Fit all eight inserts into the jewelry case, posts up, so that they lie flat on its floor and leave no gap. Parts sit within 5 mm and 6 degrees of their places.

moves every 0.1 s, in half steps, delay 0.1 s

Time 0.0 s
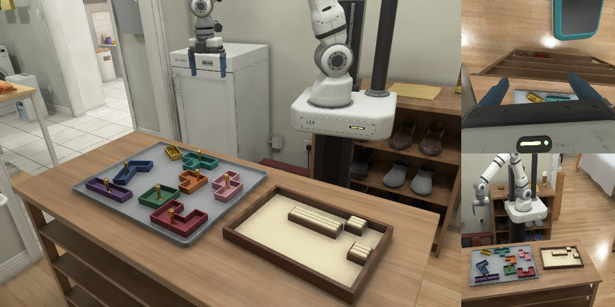C527 R476568554500600500590500456110e556462551

hold
B504500496
B513500487
B525499473
R497502497 B534499459
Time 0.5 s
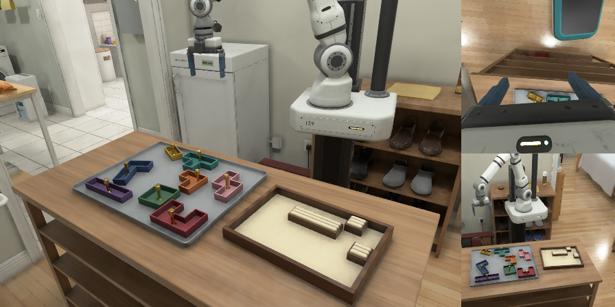C527 R475568553500600500589500455110e555462549

B540499451
B541499446
B536498447
B526499454
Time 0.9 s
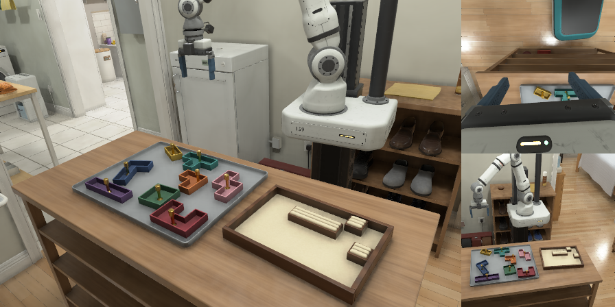C527 R465568549501600500584500446110e544462537

B514498468
hold
R500500500
hold
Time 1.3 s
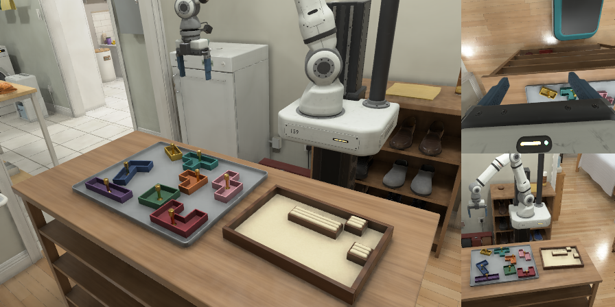C527 R465568551500600500581500442110e543462535

hold
hold
hold
R500500487500500500460 B500500500
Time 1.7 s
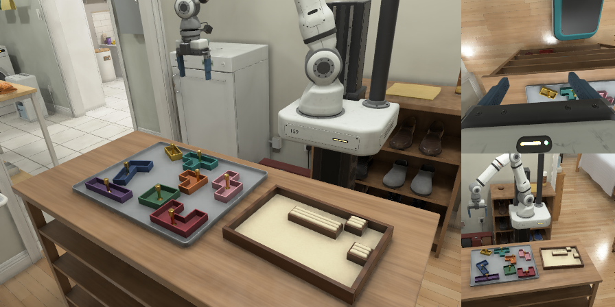C527 R465568551500600500581500442110e543462535

R499502472500500500460
R499504452500500500460
R499504437500500500460
R500504420500500500460
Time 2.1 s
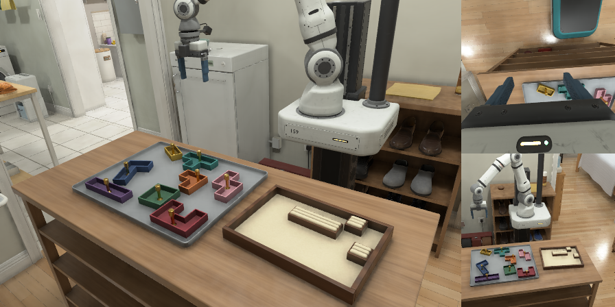C527 R464569544500600500581500442087e543461534

R500506410500500500463
R499506404
R499506404
R498506406
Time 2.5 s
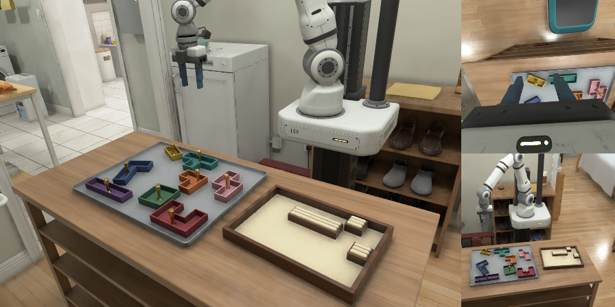C527 R464570525500600501581500442051e543461529

R495506406
R495506406
R495506406
R498506406
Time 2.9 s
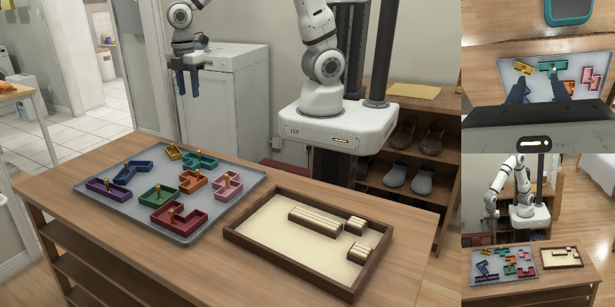C527 R463571503500600501581500442045e540463521

R498504406
R498504406
R496504408
R495506406
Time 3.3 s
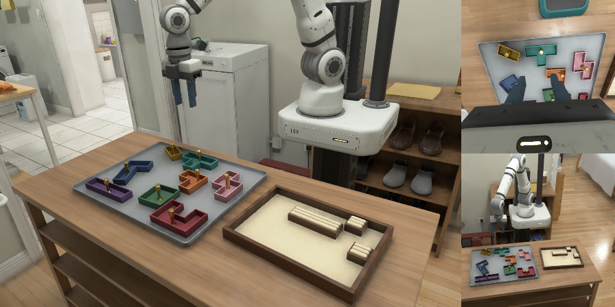C527 R463572483500600501581500442045e536465514

R498506406
R499504414
R499502427
R498502446
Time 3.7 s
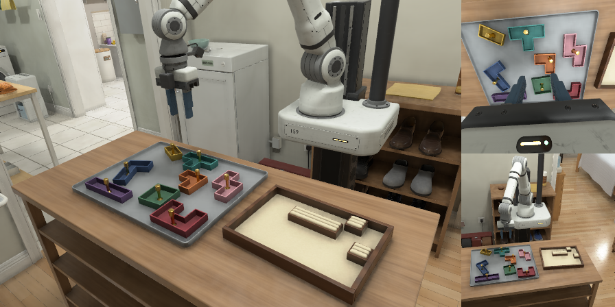C527 R463573465500600501581500442045e532468506

R497502463
R500502480
hold
hold
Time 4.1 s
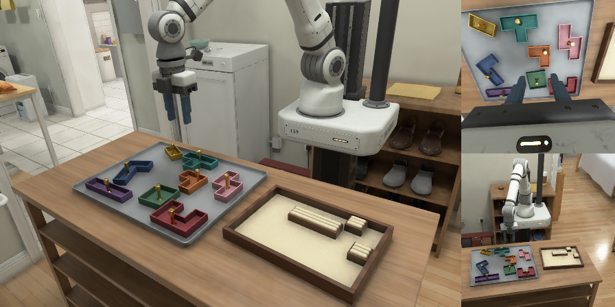C527 R462574460500600500581500442045e531470503

hold
hold
R499506484500502500495
R496516465
R494528438
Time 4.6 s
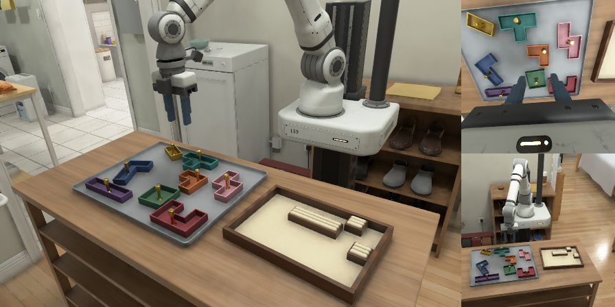C527 R462574458500600500581500441042e530470502

R492534420
R494538411
R492538410
R492538410497502500500
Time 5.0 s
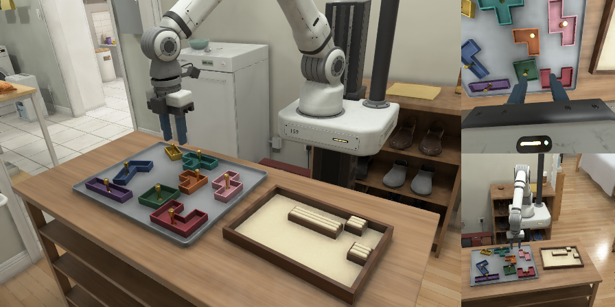C527 R461582441501600501581500441040e525477493

R492540410
R493542412
R492548417
R493562432
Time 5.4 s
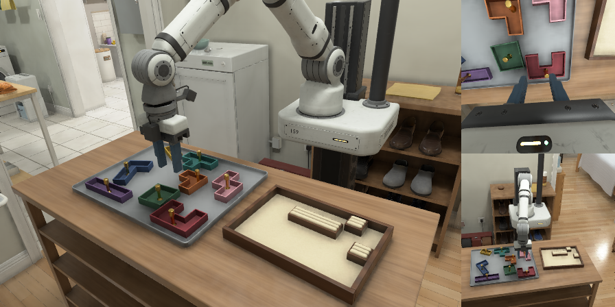C527 R459592420501600500580499440040e518490477

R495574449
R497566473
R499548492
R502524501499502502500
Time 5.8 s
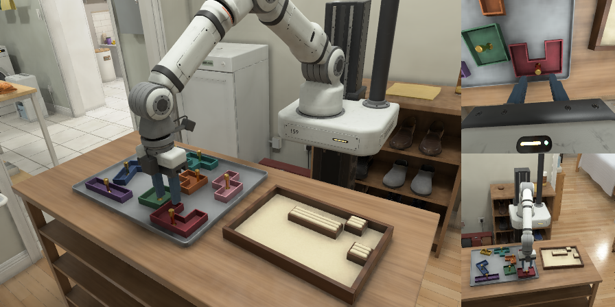C527 R458604413501600500580499440040e515499471

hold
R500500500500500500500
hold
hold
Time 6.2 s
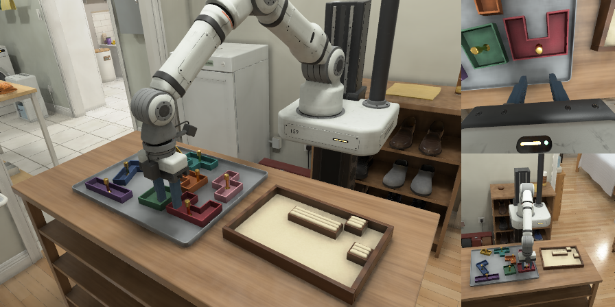C527 R458606413500600500580499440040e514500470

R507500508500500500492
R515502516
R522504524500498500500
R527506527
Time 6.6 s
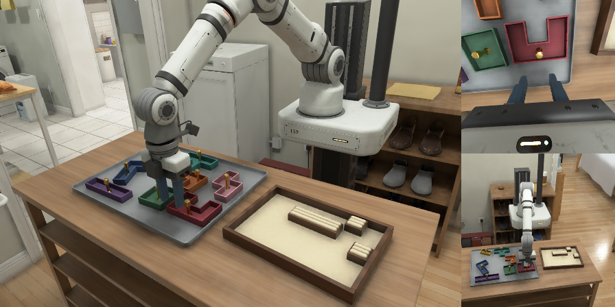C527 R461607416500600500580499440032e516498472

R529510529500498500500
R527516527
R520526520500498500500
R515534514
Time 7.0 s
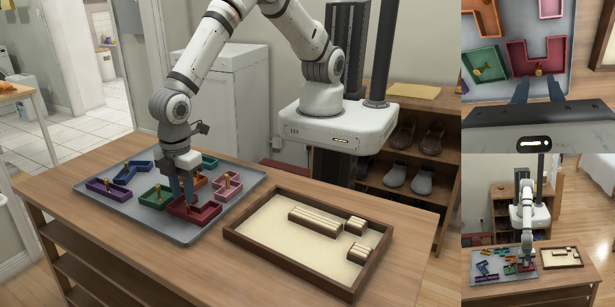C527 R466611421500600499581500441032e517494474

R508532506
R503524502500498500500
R502514501
hold
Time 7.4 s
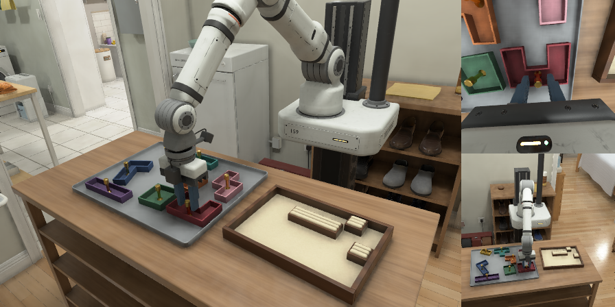C527 R467616422500600499582499442032e516496473

hold
R500498500
hold
hold
R500500500500500500474
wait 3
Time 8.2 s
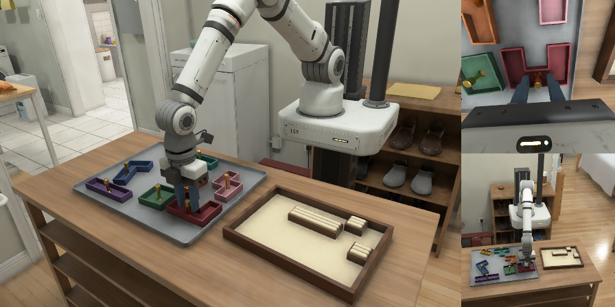C527 R467616422500600499582499442028e516496472

hold
hold
hold
hold
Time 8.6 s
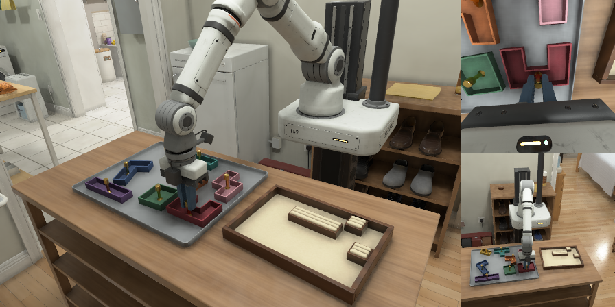C527 R467616422500600499582500442012e516496472

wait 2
R500488500
R500474500
R500456500
R503442500
R516432489
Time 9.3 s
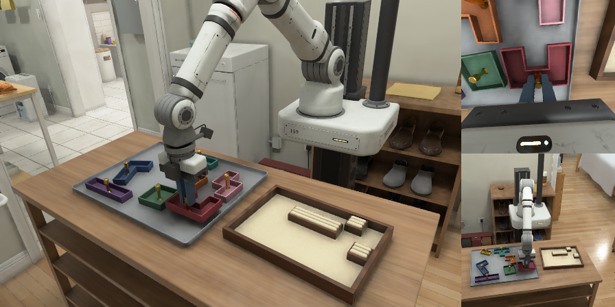C527 R467610422500600499582500442012e519492475

R534434475500502500500
R553454459
R567480450501502498500
R575496443501502498500
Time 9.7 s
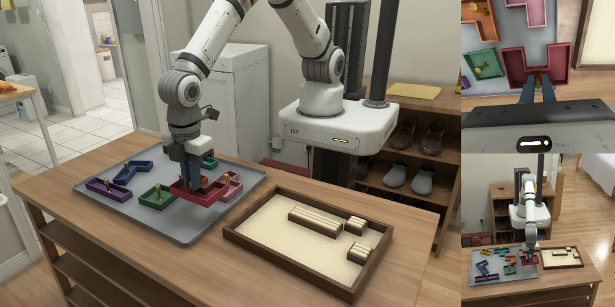C527 R474599417500600499581500442012e525487475

R576498442500504500500
R577498443
R576500445498502499500
R576500445500502497500
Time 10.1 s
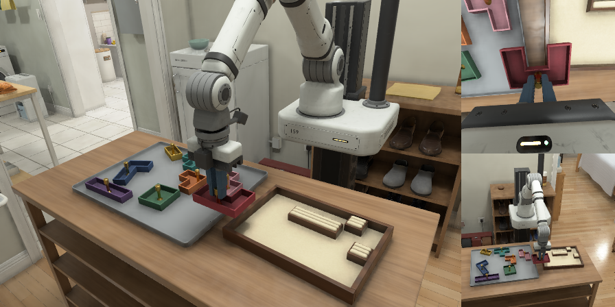C527 R490598405500600500580500440012e532487470

R576498444501504498500
R576498445500504500500
R576498444
R575498443498502499500
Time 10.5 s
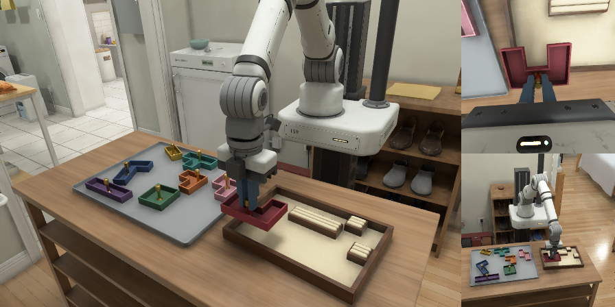C527 R506598394500600500579500438012e540489463

R576500442
R577500443500502500500
R577500443500504500500
R578504446
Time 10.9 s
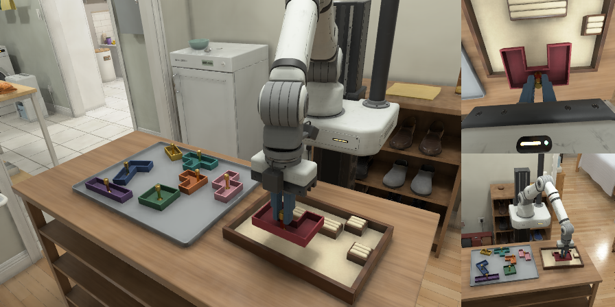C527 R524598380500600500578500437012e550493456

R571512448
R553526462
R532538477
R514538488
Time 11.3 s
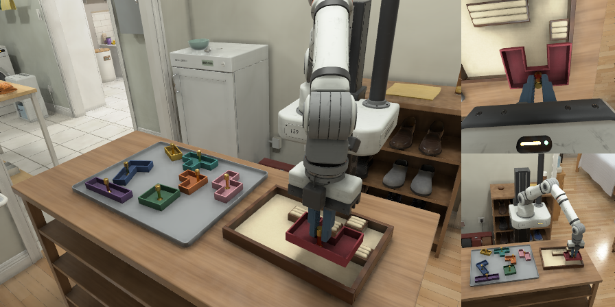C527 R537602371500600500577500436012e555499449

R504530495
R500516500
hold
hold
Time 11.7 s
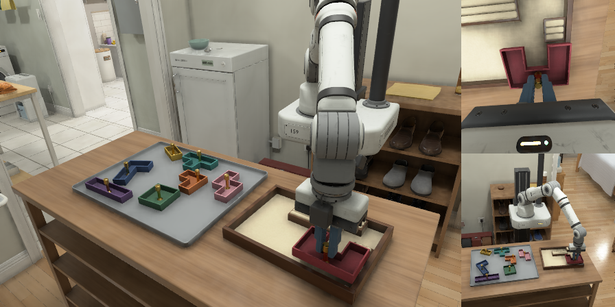C527 R538608370501600500577499436012e555501448

hold
R499502502
R499506504
R499508504
R498508503499502502500
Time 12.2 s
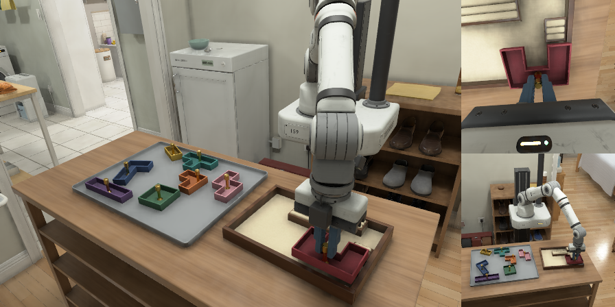C527 R538608370501600500577499436012e554502448

hold
hold
hold
hold
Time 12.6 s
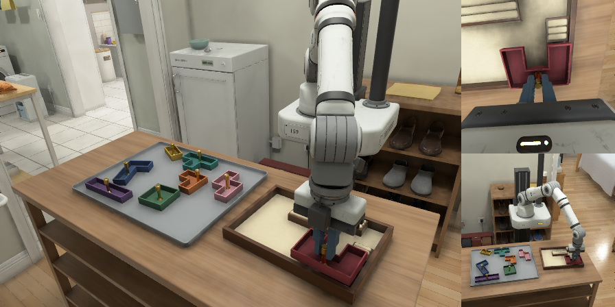C527 R538609370500600499576500435012e554502448

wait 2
R499500502
R499502502
R498504499
R500504500
R500504500
R500504500
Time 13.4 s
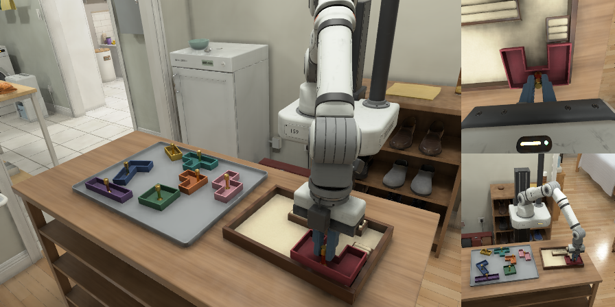C527 R537610370500600499576500435012e554502448

R500504500
R500504500
R500504500
R500506500
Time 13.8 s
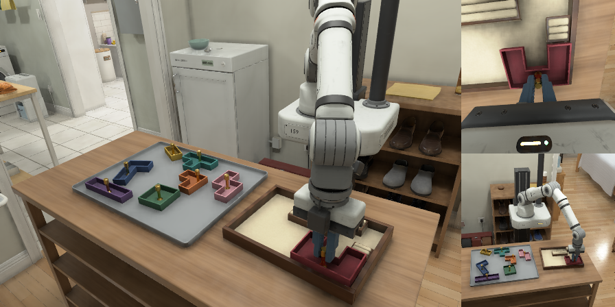C527 R537611370500600499576500435012e554502447

R500506500
R500508500
R500506500
R500508500
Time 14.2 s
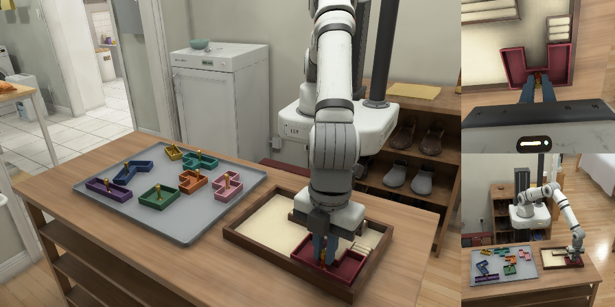C527 R537613370500600499576500435012e554503447

R500506500
R500506500
R500504500
R500504500
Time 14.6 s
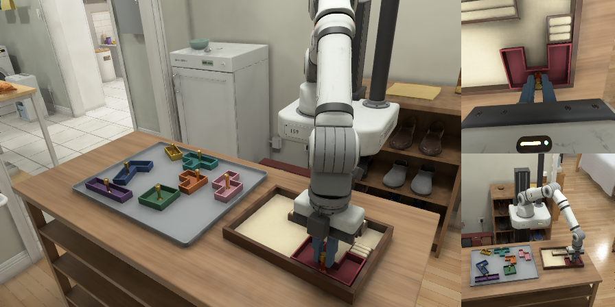C527 R537614370500600499576500435012e554504446

R500504500
hold
R500504500
R500506500
R500500500
hold
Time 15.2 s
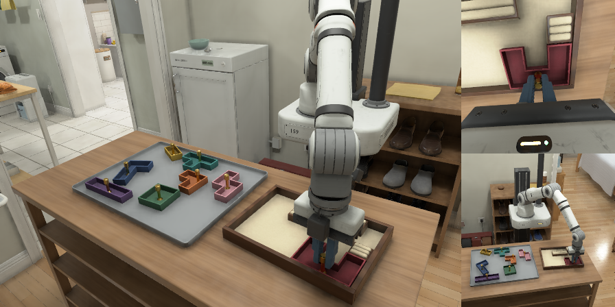C527 R537615370500600499576500435012e554505446

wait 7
R501500498
hold
hold
hold
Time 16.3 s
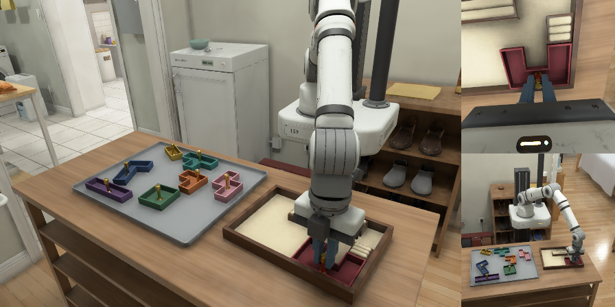C527 R538615370500600499576500435012e554504446

R501500498500500500519
hold
R500500500
hold
hold
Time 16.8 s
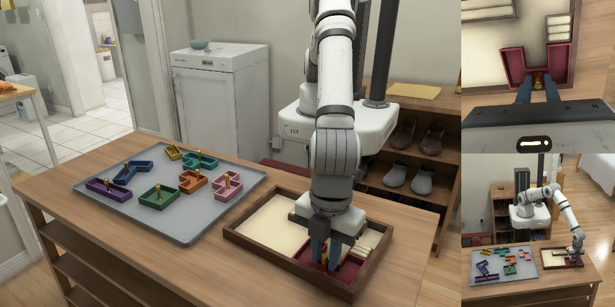C527 R538615370500600499576500435027e554505446

hold
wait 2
R500488500
R500476500
R500460500
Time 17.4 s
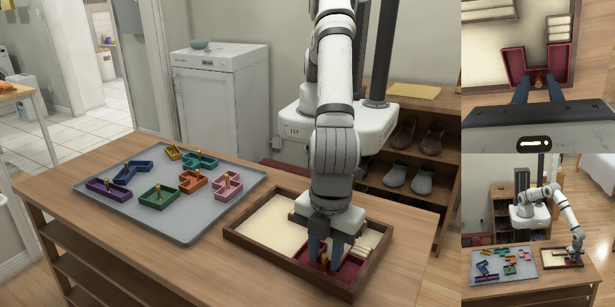C527 R538613370500600499576500435031e554503447

R499450502
R490440510
R477438520
R455452541501496498500
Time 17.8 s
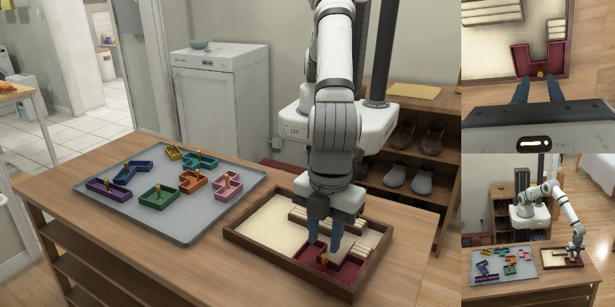C527 R536603371500600499576500435031e554499450

R434474558501492498500
R421490569502490501500
R418496574502488501500
R418498574500488500500
